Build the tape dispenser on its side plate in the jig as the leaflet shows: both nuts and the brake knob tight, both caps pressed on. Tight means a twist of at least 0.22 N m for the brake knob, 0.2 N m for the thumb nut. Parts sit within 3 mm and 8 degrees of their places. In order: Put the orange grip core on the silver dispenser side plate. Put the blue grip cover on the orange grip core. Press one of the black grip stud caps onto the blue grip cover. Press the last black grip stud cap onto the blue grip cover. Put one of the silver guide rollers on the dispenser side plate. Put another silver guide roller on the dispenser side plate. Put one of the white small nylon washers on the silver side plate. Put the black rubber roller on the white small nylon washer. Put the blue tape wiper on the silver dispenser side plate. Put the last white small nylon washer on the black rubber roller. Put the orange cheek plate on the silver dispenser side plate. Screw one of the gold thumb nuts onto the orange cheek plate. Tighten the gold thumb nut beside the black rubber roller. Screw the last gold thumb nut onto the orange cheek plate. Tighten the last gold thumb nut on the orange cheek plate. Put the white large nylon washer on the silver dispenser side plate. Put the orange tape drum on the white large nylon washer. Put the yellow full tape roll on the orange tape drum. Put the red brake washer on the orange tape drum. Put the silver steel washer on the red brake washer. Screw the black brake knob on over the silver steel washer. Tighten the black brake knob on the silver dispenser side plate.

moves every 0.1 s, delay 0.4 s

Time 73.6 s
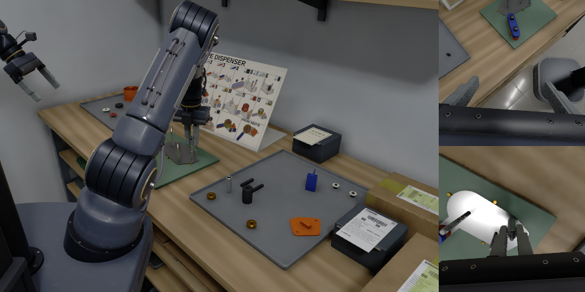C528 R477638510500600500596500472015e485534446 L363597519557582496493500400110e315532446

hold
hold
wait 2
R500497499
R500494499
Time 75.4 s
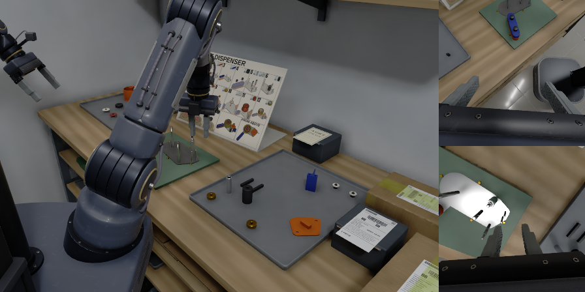C528 R486624494500600500596500472033e487523428 L363597519557582496493500400110e315532446

R524502460
R523502461
R521506464
R517512470
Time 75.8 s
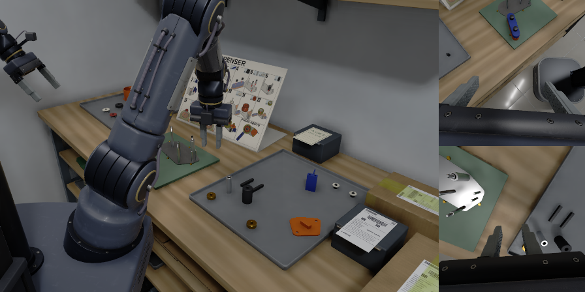C528 R496625477500600500596500472033e487519414 L363597519557582496493500400110e315532446

R512517478
R507519487
R504520493
R502519496
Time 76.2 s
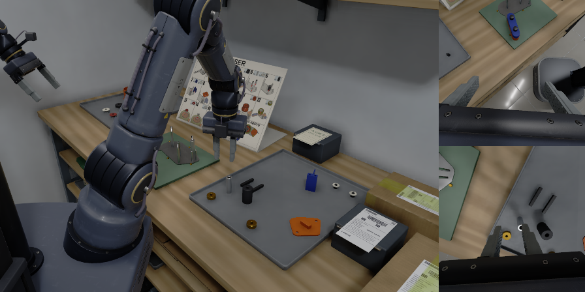C528 R504628462500600500596500472033e486517406 L363597519557582496493500400110e315532446

R500518498
R500514499
R500511499
R500507499
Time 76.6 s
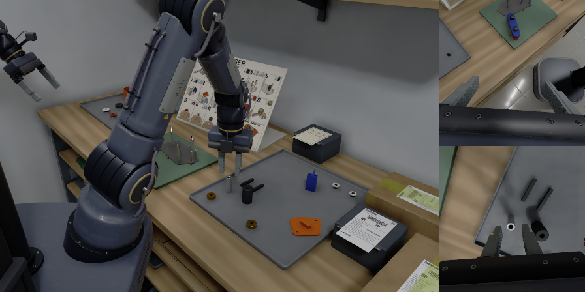C528 R506636458500600500596500472033e488519410 L364597519557582496493500400110e315532446

R499504499
hold
hold
R500499500
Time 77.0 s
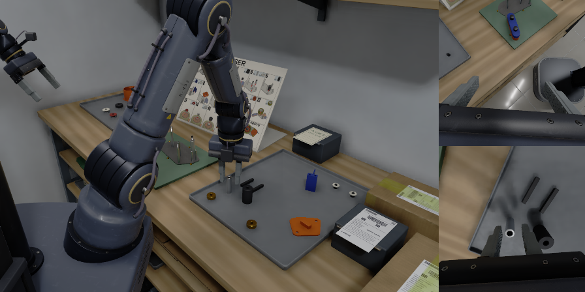C528 R506641458500600500596500472033e491520413 L364597519557582496493500400110e315532446

hold
R499499500500500500493
R498499500
R498500500500500500474
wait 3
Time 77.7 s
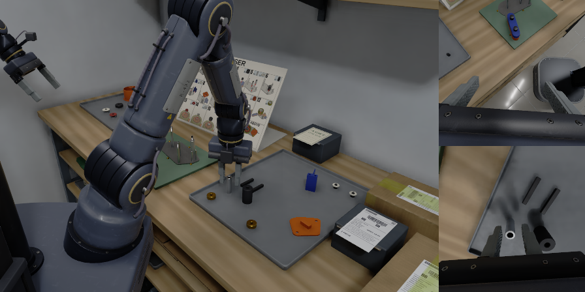C528 R506642459500600500596500472033e491521414 L364597519557582496493500400110e315532446

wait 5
R500500499
hold
hold
R500496499
R500492499
R499484500
R499477501
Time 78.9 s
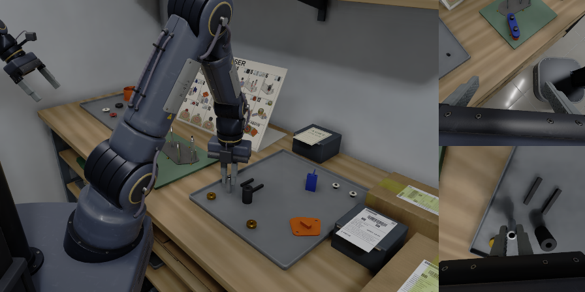C528 R506642459500600500596500472015e491521414 L363597519557582496493500400110e315532446

R496471503
R493467506
R487468514
R483469522
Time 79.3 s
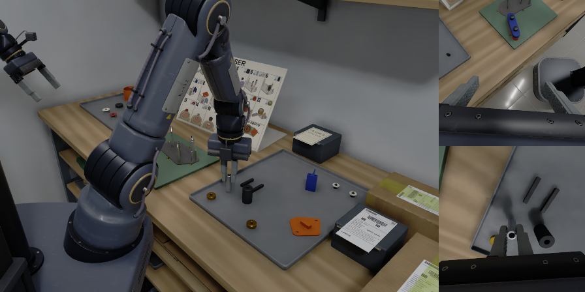C528 R506636459500600500596500471015e488519410 L364597519557582496493500400110e315532446

R478473529
R475477532
R472483534
R470487535
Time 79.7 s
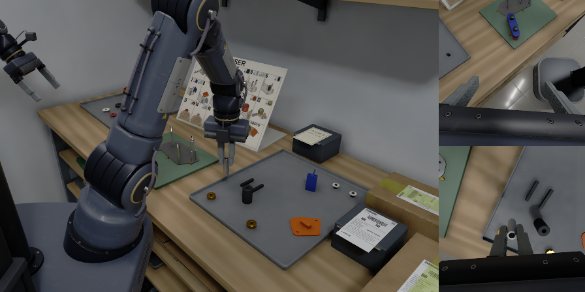C528 R501623465500600500596500472015e485516405 L363597519557582496493500400110e315532446

R469493535
R468497536e504510531
R468498537
R468498536
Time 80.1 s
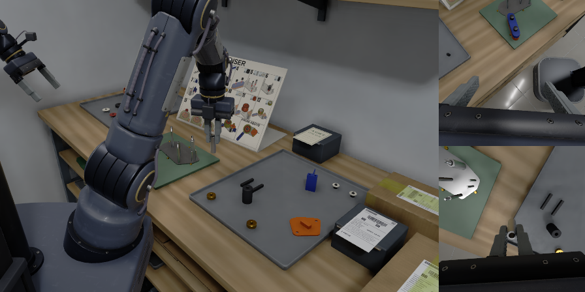C528 R490615479500600499596500472015e485517412 L363597519557582496493500400110e315532446

R469498534
R471499530
R477502523
R484506515
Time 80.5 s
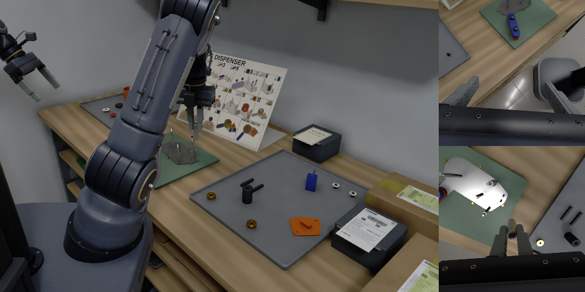C528 R477614495500600499596500471015e485521425 L364597519557582496493500400110e315532446

R493509507
R498511502
R500511499
R501510499
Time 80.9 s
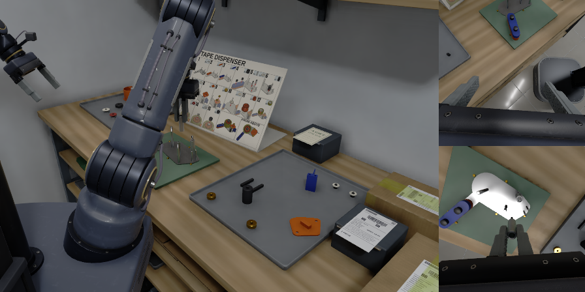C528 R467615505500600499596500471015e483525435 L363597519557582496493500400110e315532446

R501507499
R501504499
R500501499
hold
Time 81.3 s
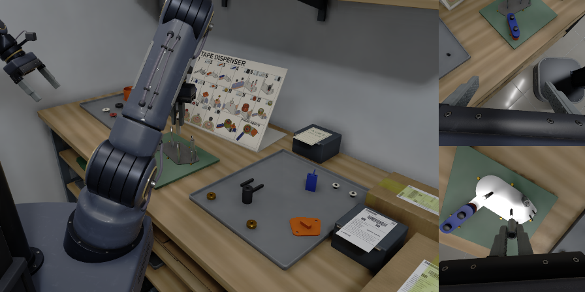C528 R466619506500600500596500472015e483526438 L363597519557582496493500400110e315532446

hold
R499500499
R499502499
R499504499
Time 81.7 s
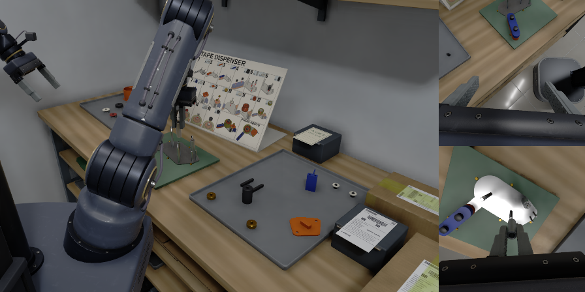C528 R467621506500600500596500472015e483527438 L363597519557582496493500400110e315532446

R500504499
R500504499
R500504499
R500504500
hold
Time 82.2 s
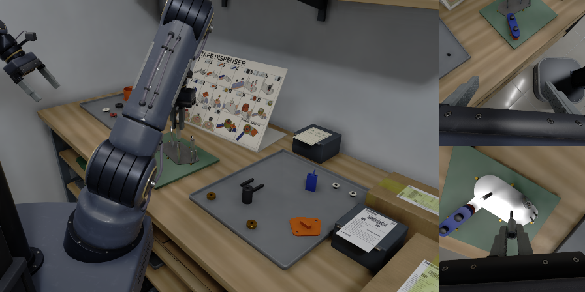C528 R466622506500600500596500472015e483527439 L363597519557582496493500400110e315532446

R499501500
hold
hold
hold
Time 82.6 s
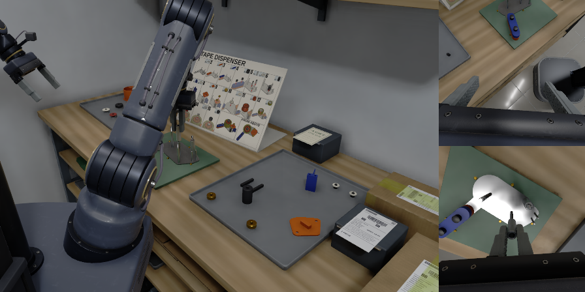C528 R466624506500600500596500472015e483528440 L363597519557582496493500400110e315532446

hold
R501500499
R501502499
R500504499
R500505500
R500505500
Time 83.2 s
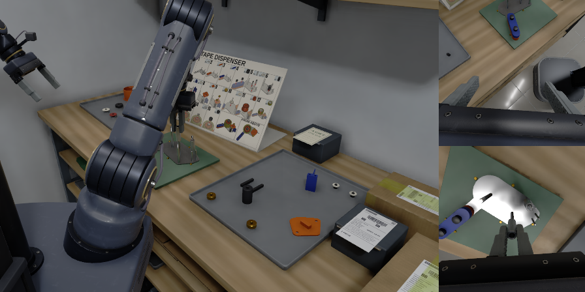C528 R466625507500600500596500472015e483528440 L363597519557582496493500400110e315532446

R500505499
R500505499
R500507499
R500509499
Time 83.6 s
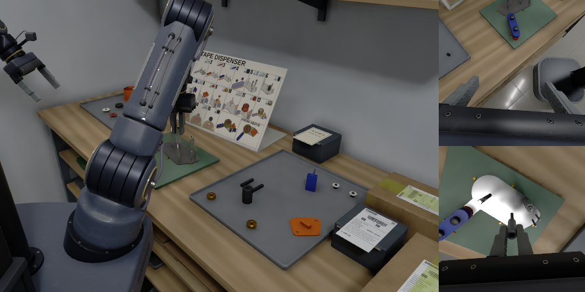C528 R466627507500600500596500472015e483529441 L363597519557582496493500400110e315532446

R499511499
R500511500
R500510499
R500510499
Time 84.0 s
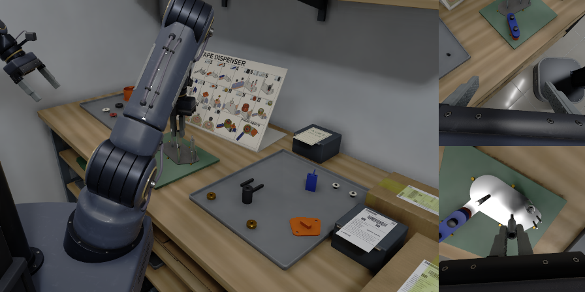C528 R466631507500600500596500472015e483530442 L363597519557582496493500400110e315532446

R500511499
R500510499
R500508499
R499506499
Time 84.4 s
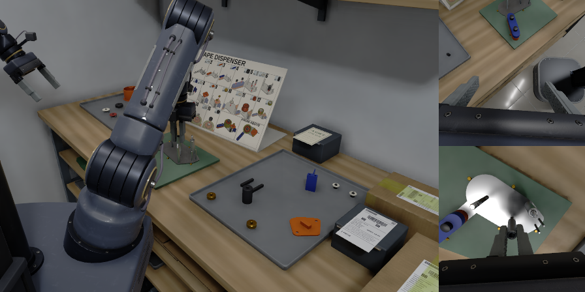C528 R466635507500600500596500472015e483531444 L363597519557582496493500400110e315532446

hold
hold
hold
hold
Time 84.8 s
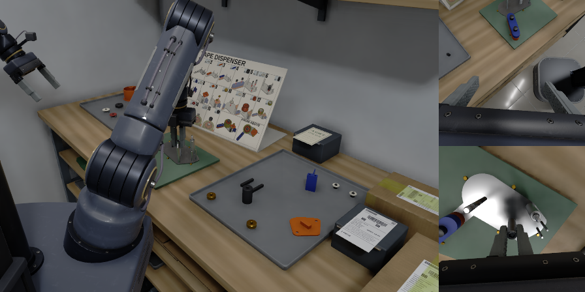C528 R466639507500600500596500472015e483533446 L363597519557582496493500400110e315532446

hold
hold
hold
R500498499500500500517
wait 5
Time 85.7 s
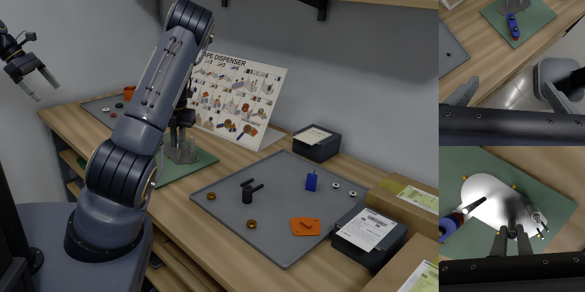C528 R466639507500600500596500472029e483533446 L363597519557582496493500400110e315532446

R500497499
R500493499
R500487498
R501481497
R504475496
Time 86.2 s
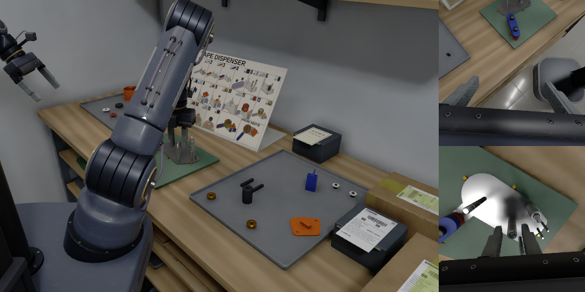C528 R466638507500600500596500472032e483533446 L363597519557582496493500400110e315532446

R511472495
R522475492
R533482489500501500500
R541489485500503500500
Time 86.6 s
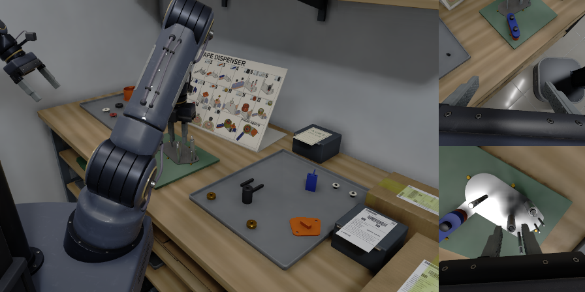C528 R467630506500600500596500472032e483530442 L363597519557582496493500400110e315532446

R544493484500503500500
R545496483500504500500
R548498481500504500500
R548500481500505500500
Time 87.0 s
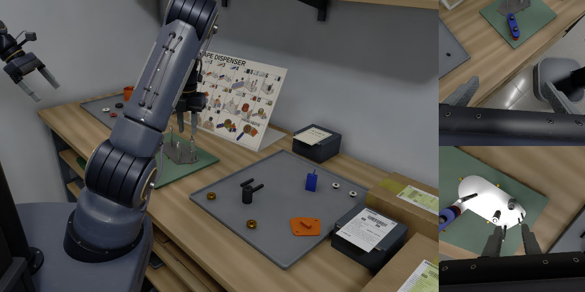C528 R479623502500600500595500470032e486526434 L363597519557582496493500400110e315532446

R546501485500505500500
R545501486500505499500e512504493
R545501485500504499500
R546500484500504500500
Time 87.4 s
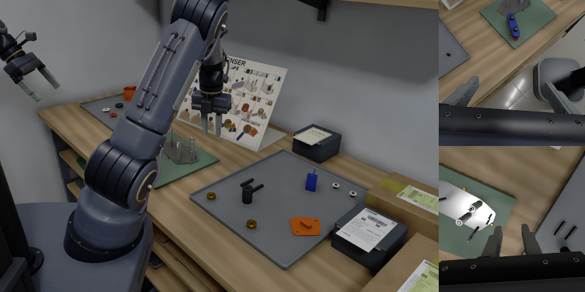C528 R498622494499600500593501464032e490525427 L363597519557582496493500400110e315532446

R547500482500505500500
R547501482500505500504
R548501482500505500500
R549501481500505500500
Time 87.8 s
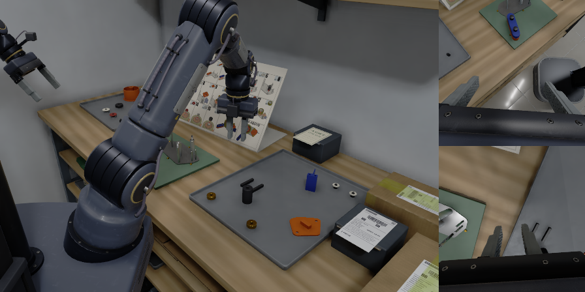C528 R517623488500600500591500458032e495526423 L364597519557582496493500400110e315532446

R547502481500505499500
R547501482500504499500
R549500483500504500500
R549499482500505500500
